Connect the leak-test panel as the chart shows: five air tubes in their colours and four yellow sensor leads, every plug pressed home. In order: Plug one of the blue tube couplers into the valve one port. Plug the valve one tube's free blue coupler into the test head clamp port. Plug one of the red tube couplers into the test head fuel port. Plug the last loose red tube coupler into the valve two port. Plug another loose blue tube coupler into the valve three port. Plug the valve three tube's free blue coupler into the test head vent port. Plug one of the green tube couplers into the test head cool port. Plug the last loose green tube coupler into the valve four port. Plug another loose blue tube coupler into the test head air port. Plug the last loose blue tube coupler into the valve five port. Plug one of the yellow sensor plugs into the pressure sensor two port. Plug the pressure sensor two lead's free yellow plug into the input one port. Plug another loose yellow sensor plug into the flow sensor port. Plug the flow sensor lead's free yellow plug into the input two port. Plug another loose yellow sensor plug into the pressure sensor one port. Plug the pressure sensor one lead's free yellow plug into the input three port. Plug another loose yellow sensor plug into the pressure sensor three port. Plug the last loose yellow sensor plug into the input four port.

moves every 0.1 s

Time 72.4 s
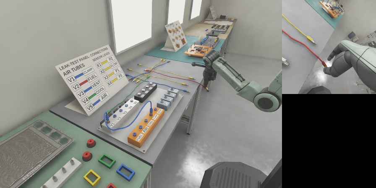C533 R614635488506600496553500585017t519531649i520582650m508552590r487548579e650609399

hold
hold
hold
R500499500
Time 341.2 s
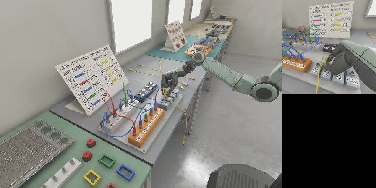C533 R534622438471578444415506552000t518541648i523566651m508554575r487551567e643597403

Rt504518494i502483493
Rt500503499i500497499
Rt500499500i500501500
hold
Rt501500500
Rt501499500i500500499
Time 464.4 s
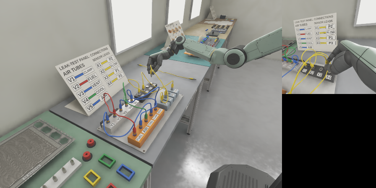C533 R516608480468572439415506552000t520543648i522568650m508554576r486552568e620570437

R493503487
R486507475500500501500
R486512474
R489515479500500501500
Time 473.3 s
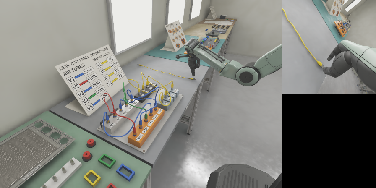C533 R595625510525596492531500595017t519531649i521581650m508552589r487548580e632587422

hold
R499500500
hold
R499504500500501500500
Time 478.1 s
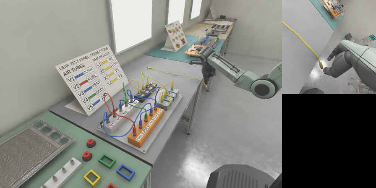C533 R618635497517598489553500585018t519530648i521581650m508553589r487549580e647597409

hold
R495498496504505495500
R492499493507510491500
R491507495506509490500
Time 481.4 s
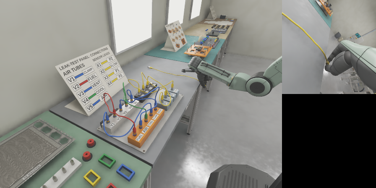C533 R615643496530595495563484576000t518540648i522565650m508554577r487551568e641594410

R501498499501500501500
R504484497504500503500
R507469494509501505500
R510458491512502507500
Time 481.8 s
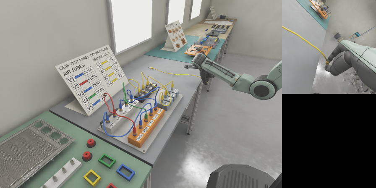C533 R617634495524597504565481574000t518540648i522565650m508554576r487551567e644596407

R511453490514502508500
R512451490515502508500t507526490m500500499r500501500
R511450489515503507500
R511449489516504507500
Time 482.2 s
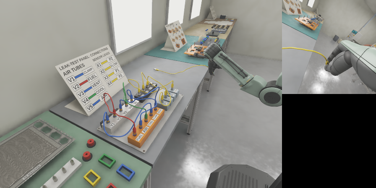C533 R621614492514596523569474567000t518540648i522565650m508554576r487552567e651600398

R512450489516504507500
R512451488516505506500
R510451488516506506500
R509453487516507505500
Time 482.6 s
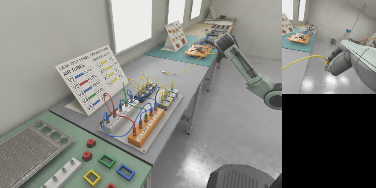C533 R626589486507587548578465552000t518540648i522565650m508554576r487552567e654601394

R508455486516509505500
R508455485516509504500
R508455485515509504500
R508456486515510504500
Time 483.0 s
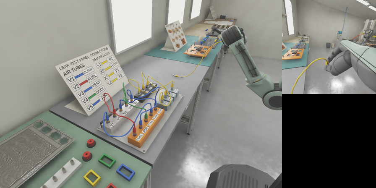C533 R629569480509574566586461532000t518540648i522565650m508554576r487552567e651601393

R507457487515510504500
R506456488515510503500
R507456488516511503500t508526490i505475489
R507457488516511504500
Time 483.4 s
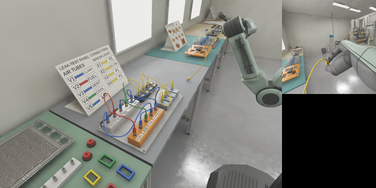C533 R633549475517558580591460509000t519540648i522566650m508554576r487552567e644599396

R505460487515510504500
R496479481512504503500
R486502474508496503500
R480521472505490502500
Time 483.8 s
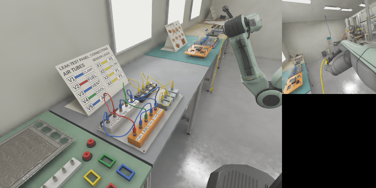C533 R629543466515546588593465503000t520540648i522566650m508554575r487552567e641598393

R477533474501487501500
R475538476499485501500
R474539477499484501500
R475540477498484501500
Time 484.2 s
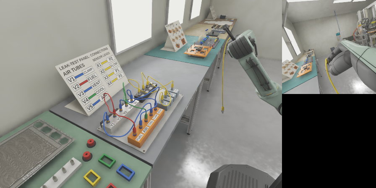C533 R618559456494545589591466523000t520540648i522566650m508554575r487552567e657602383

R476540476498484501500
R474538476497484500500
R472536477495483499500
R470532479494482499500
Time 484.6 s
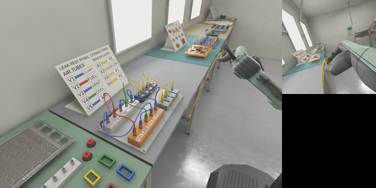C533 R605576445474549583582467546000t521540648i522566650m508554575r487552567e671603380

R470527480492483497500
R469521481491483496500
R469518483491483495500
R469517484490484494500
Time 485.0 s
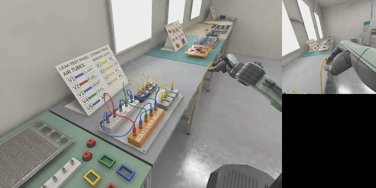C533 R591585437458561568566469568000t521540648i522566650m508554575r487552567e673603380

R467518485490485494500t504526490
R463520489489486495500
R459522494486488496500
R457523502484493498500
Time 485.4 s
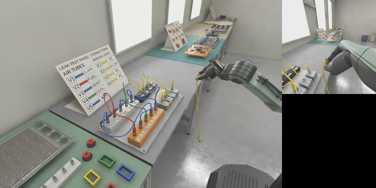C533 R576594433453573550552477582000t521540648i522566650m508554575r487552567e666603380

R456524510484497501500
R458524515484500503500
R463521516485501504500
R473515512489501503500
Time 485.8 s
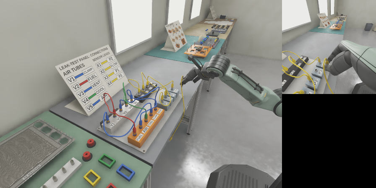C533 R556605439449581530552501586000t521541648i522566650m508554575r487552567e650601382

R483510508493501502500
R492505504
R497501501499500501500
hold
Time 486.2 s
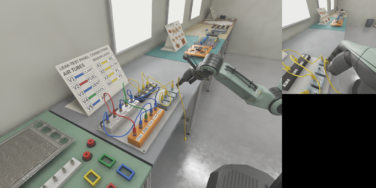C533 R553607440448581527552506585000t521541648i522566650m508554575r487552567e646600384

hold
Rt502527490i505472487
hold
hold
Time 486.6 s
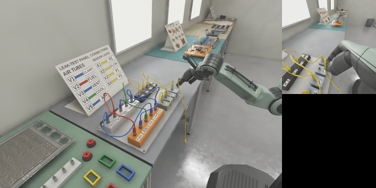C533 R553607440448581527552506585000t519541648i523566650m508554575r487552567e646600384

hold
hold
hold
hold
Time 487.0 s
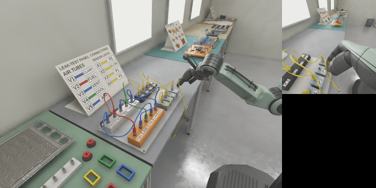C533 R553607440448581527552506585000t517541648i523566650m508554575r487552567e646600384

hold
hold
hold
hold
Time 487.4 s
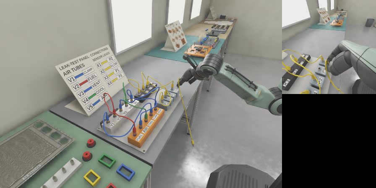C533 R553607440448581527552506585000t517541648i524565650m508554575r487552567e646600384

hold
hold
hold
hold
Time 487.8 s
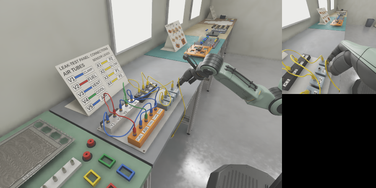C533 R553607440448581527552506585000t517541648i524565650m508554575r487552567e646600384

hold
hold
hold
hold
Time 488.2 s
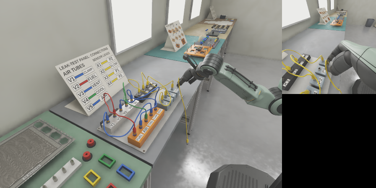C533 R553607440448581527552506585000t517541648i524565650m508554575r487552567e646600384

hold
hold
hold
hold
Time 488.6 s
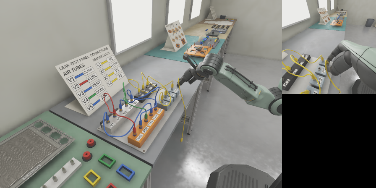C533 R553607440448581527552506585000t517541648i524565650m508554575r487552567e646600384

hold
hold
hold
hold
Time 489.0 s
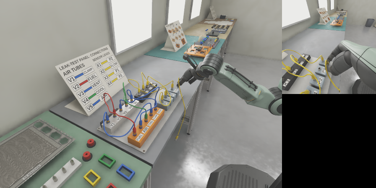C533 R553607440448581527552506585000t517541648i524565650m508554575r487552567e646600384

hold
hold
hold
hold
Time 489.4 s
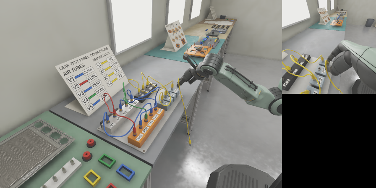C533 R553607440448581527552506585000t516541648i524565650m508554575r487552567e646600384

hold
hold
hold
hold
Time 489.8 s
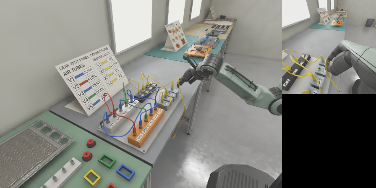C533 R553607440448581527552506585000t516541648i524565650m508554575r487552567e646600384

hold
hold
hold
hold
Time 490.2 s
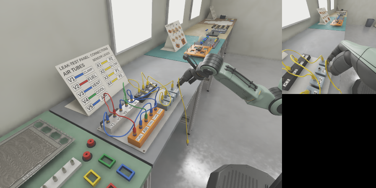C533 R553607440448581527552506585000t516541648i524565650m508554575r487552567e646600384

hold
hold
hold
hold
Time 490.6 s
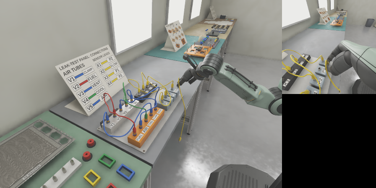C533 R553607440448581527552506585000t516541647i524565650m508554575r487552567e646600384

hold
R488503508499500500500
R476507515498500501500
R475511515
